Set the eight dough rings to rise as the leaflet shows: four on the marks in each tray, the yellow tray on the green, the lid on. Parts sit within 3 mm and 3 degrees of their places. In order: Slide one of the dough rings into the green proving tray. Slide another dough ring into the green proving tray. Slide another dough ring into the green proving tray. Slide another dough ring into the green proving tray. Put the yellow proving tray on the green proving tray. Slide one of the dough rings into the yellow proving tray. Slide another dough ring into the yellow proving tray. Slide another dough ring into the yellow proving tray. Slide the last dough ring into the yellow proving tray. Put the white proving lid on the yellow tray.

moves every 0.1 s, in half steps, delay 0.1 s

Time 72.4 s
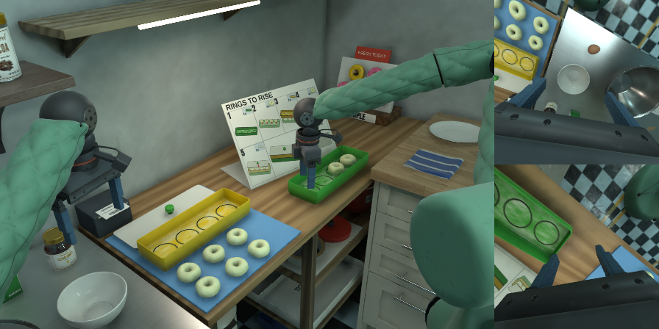C529 R535665519500600499515499401070e649564485 L423621414500600499452499412110e408618299

R444498416e442486515
R444498418e436482513
R445498420
R451496424
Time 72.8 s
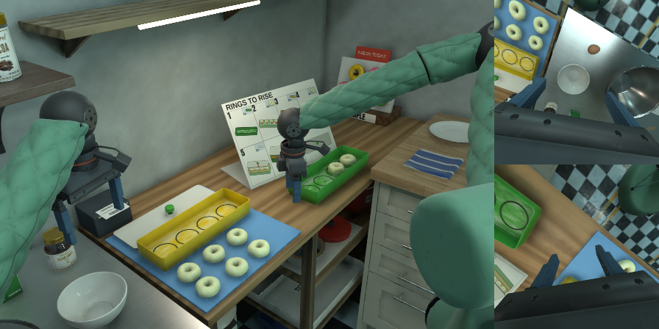C529 R524665502501600499515499401070e638559485 L422621414500600499452499412110e408618299

R450496424e429478507
R452496426e424474504
R453498429
R458500434
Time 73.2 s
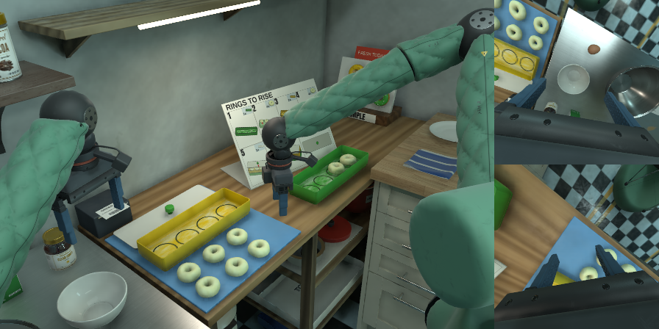C529 R514665487501600499515499401070e626553485 L422621414500600499452499412110e408618299

R461500439
R462502444e439500512
R466506449e447518525
R473510455e450518523
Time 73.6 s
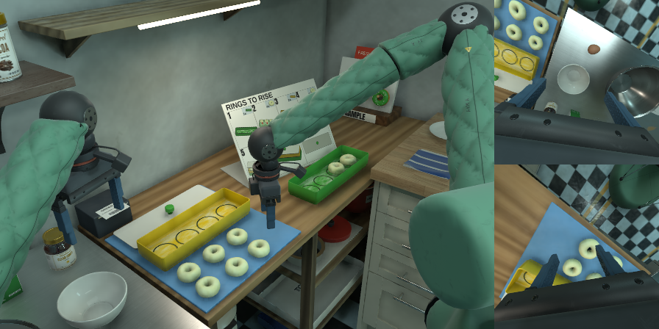C529 R506667476500600499515499401070e617552486 L422621414500600499452499412110e409618299

R477514463e448510515
R481518470e453518520
R487522478e467532528
R493520488e476534528
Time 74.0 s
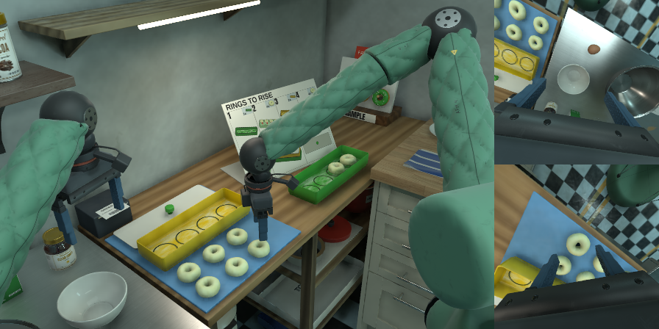C529 R501671470500600499515499401070e610555489 L422621414500600499452499412110e409618299

R500514494e478524519
R501508496e480512511
Re481508507
hold
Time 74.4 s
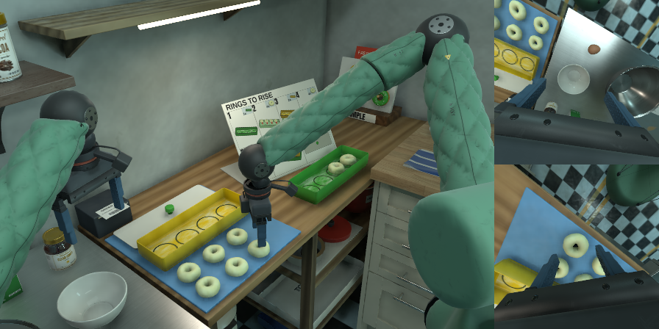C529 R501674470500600499515499401070e609558491 L423621414500600499452499412110e409618299

hold
hold
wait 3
R501498498
hold
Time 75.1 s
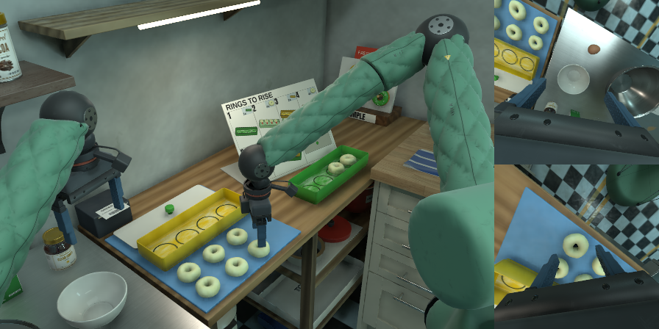C529 R501674470500600499515499401070e610558491 L423621414500600499452499412110e409618299

hold
R501496498
hold
R501500498
R502506501
R502518501
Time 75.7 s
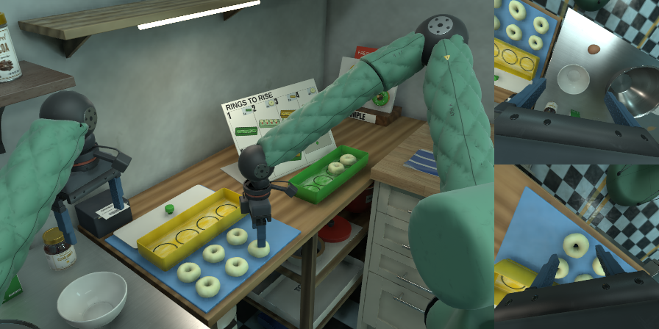C529 R501675470500600499515499401070e609558491 L423621414500600499452499412110e409618299

R500528500
R500534500
R499536502
R500530500
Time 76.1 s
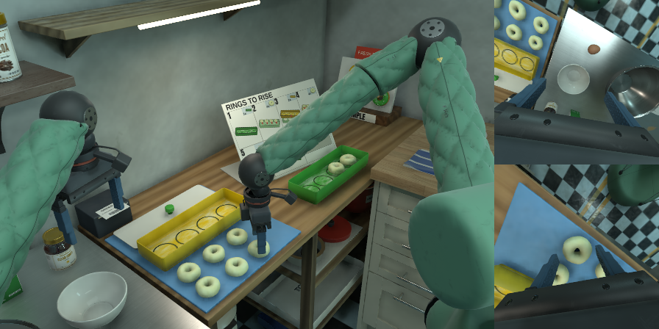C529 R501682471500600499515499401070e606560493 L422621414500600499452499412110e409618299

R501522498
R501512498
hold
hold
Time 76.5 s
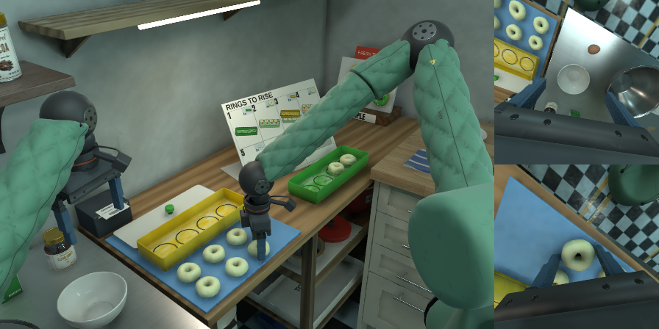C529 R501686471500600499515499401070e603561494 L423621414500600499452499412110e409618299

R501496498502500501493
hold
hold
hold
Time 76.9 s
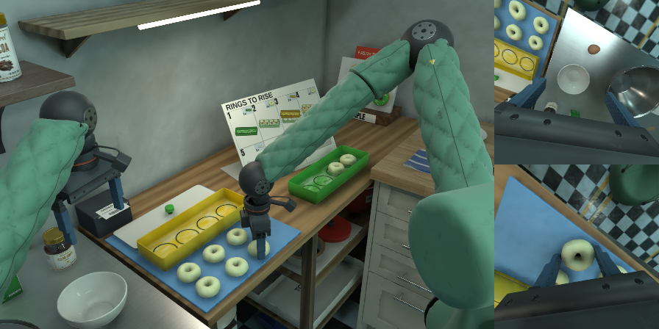C529 R501686471500600499515499401063e603561494 L423621414500600499452499412110e409618299

R503496497500500500493
hold
R501498498
R501498498500500500496
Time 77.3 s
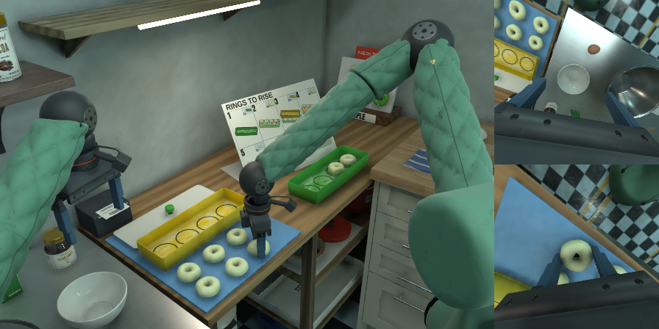C529 R501686471500600499515499401056e603561494 L423621414500600499452499412110e409618299

hold
hold
hold
R501492498
R501484498
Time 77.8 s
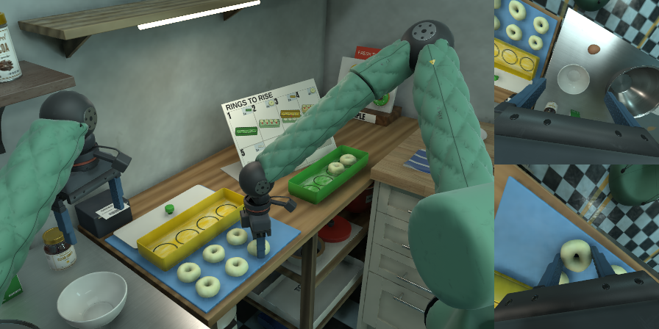C529 R501686471500600499515499401052e604561494 L423621414500600499452499412110e409618299

R502474499
R505466497
R506456500
R509448505
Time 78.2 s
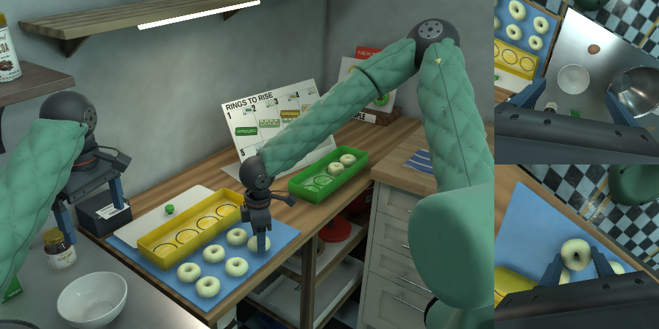C529 R501681471500600499515499401052e606560493 L423621414500600499452499412110e409618299

R513440514
R517440521
R524444534e538504498
R533454546e546512500
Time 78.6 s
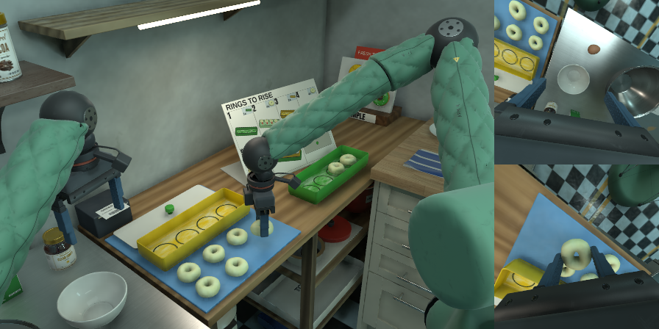C529 R504669475500600499515499401052e616560492 L423621414500600499452499412110e409618299

R541468561
R547482571
R550492574
R553494579
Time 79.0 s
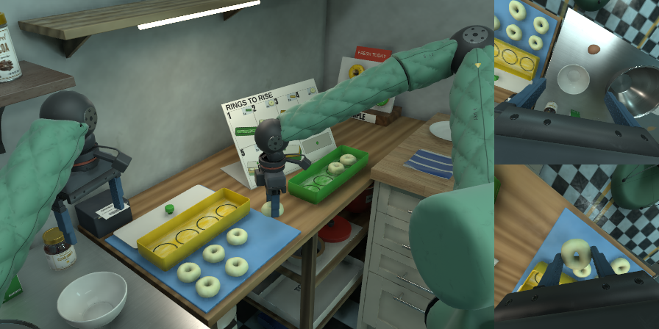C529 R514664490500600499515499401052e633568493 L423621414500600499452499412110e409618299

R554494581e547540509
R558494584e546536505
R558496589e543534504
R558496589
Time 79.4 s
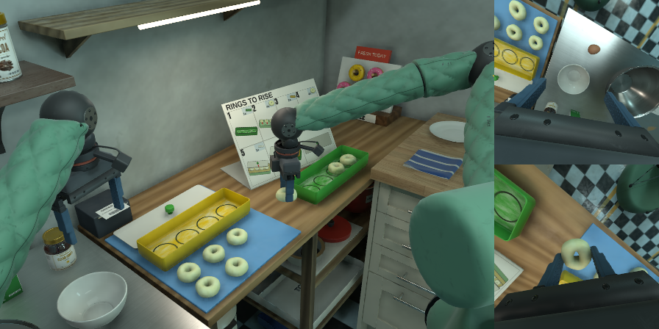C529 R523664505499600499515499401052e644574493 L423621414500600499452499412110e408618299

R557496586
R558496584e527526501
R558496583e519518499
R557496580e515516500
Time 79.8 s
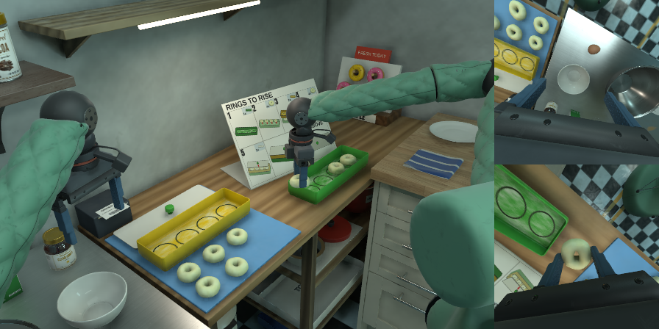C529 R536664526500600499515499401052e656582492 L423621414500600499452499412110e408618299

R553498577e512518503
R553500577e507518504
R550500574e504518507
R545498569e500518508
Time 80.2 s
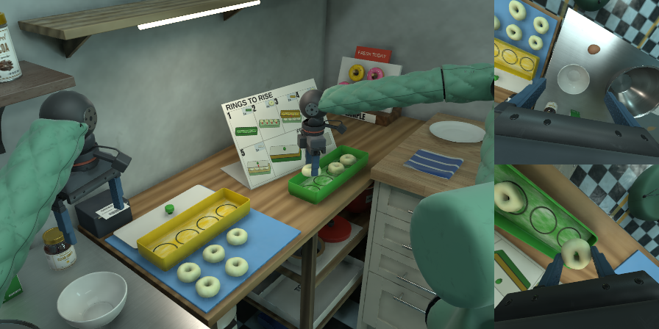C529 R547665542500600499515499401052e660584491 L423621414500600499452499412110e408618299

R541500563e497518512
R539504554
R535510547
R530516535
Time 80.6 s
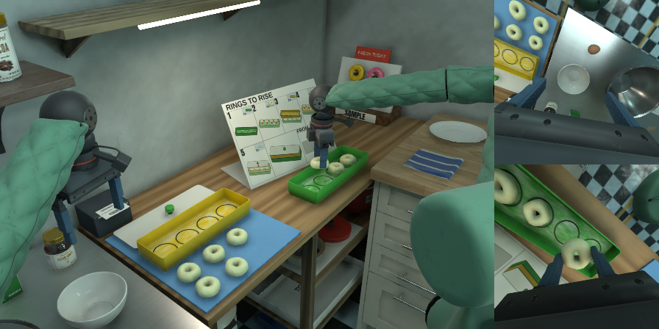C529 R554666553500600499515499401052e662586491 L423621414500600499452499412110e408618299

R520522524
R511522513
R505518504
R502510499
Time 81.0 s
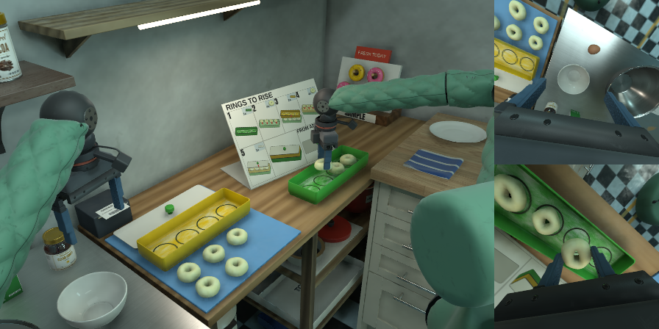C529 R557672559500600499515499401052e662589492 L423621414500600499452499412110e408618299

R503502497
hold
hold
hold
hold
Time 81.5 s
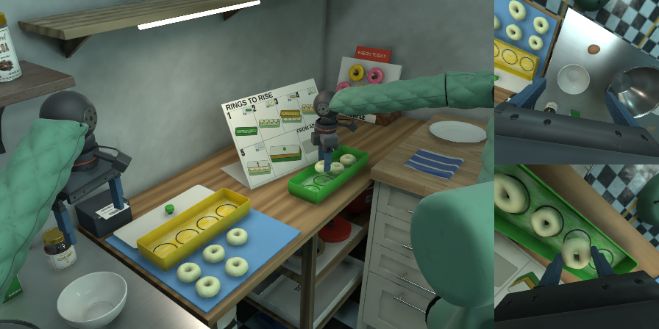C529 R558673559500600499515499401052e663589492 L423621414500600499452499412110e408618299

R501500496
R501506496
R501516496
R502522494e486518515
R502526494
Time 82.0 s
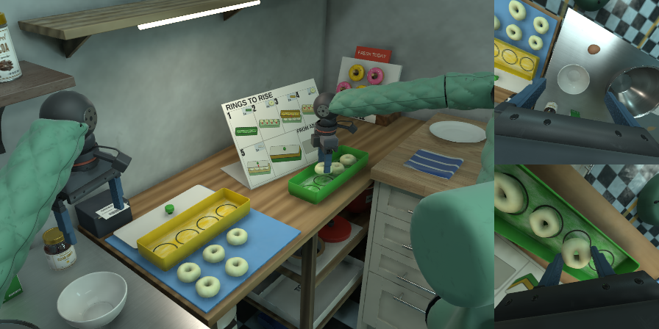C529 R558675558500600499515499401052e662590493 L423621414500600499452499412110e408618299

R501528496
R501530496
R501528496
R501520496
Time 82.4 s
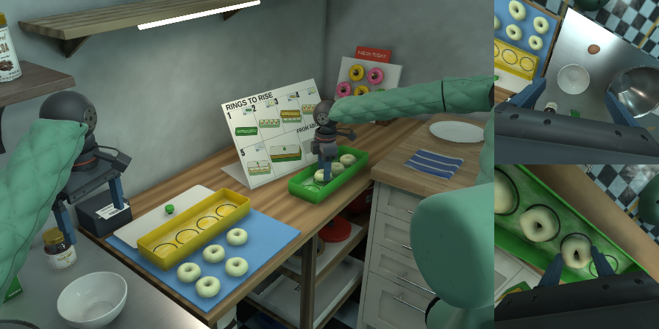C529 R558682558500600499515499401052e662593494 L423621414500600499452499412110e408618299

R501510498
R501504498
hold
hold
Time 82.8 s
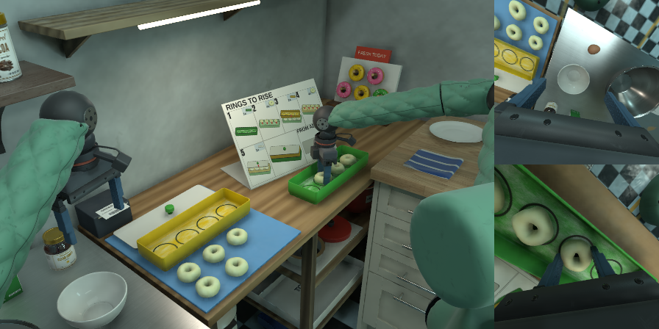C529 R557685558500600499515499401052e661594494 L423621414500600499452499412110e408618299

hold
R501496496500500500507
hold
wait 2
R501496498500500500508
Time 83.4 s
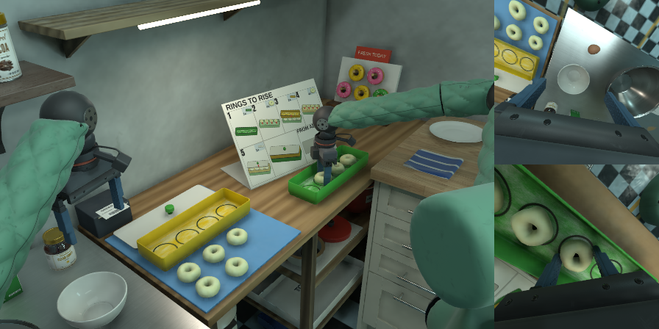C529 R557685558500600499515499401059e661594494 L423621414500600499452499412110e408618299

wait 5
R501496496
hold
R502496494
hold
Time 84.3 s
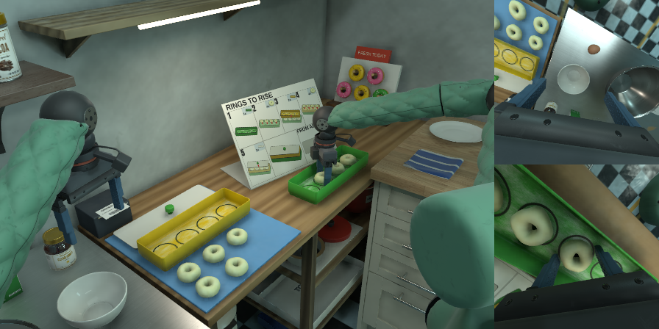C529 R557685558500600499515499401067e661594494 L423621414500600499452499412110e408618299

hold
hold
R502490499
R502484499
R503474497
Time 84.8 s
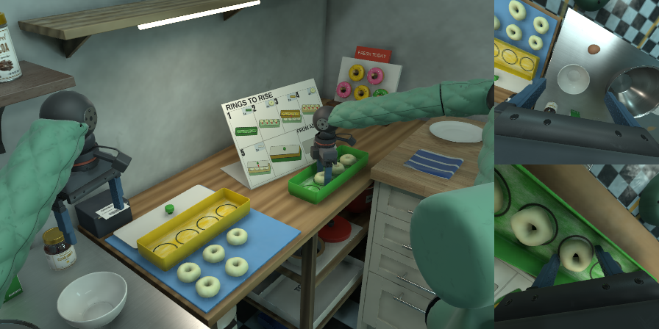C529 R558684558500600499515499401067e662593494 L423621414500600499452499412110e408618299

R501466496
R501454498e491494504
R499446498
R494440490
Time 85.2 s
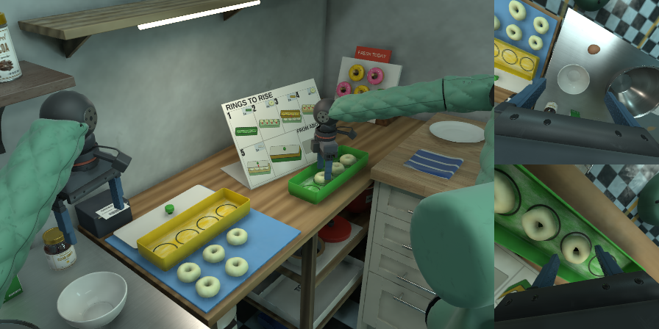C529 R557676558500600499515499401067e662590492 L423621414500600499452499412110e408618299

R487440480
R470450465
R454464450e475500514
R442478438e468500518
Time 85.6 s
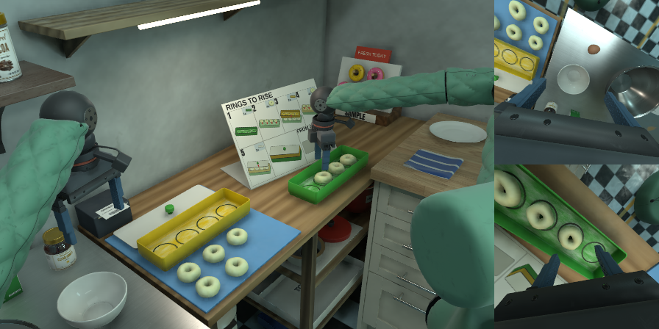C529 R551667552500600499515499401067e661587492 L423621414500600499452499412110e408618299

R440486433e463502521
R437492427e461504522
R435494426e454500523
R432494425e448494523
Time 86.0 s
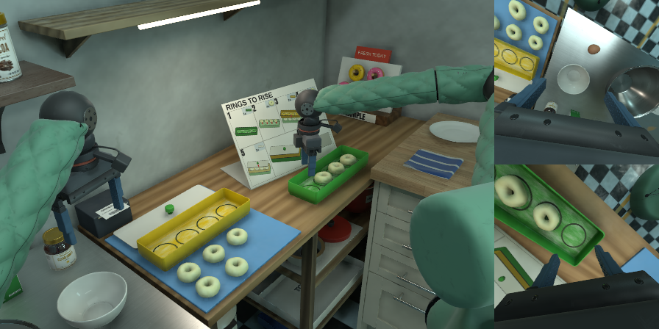C529 R538665538500600499515499401067e655585494 L422621414500600499452499412110e408618299

R429496420e438486522
R428498422e430478520
R426500421499500502503e425472517
R428500422
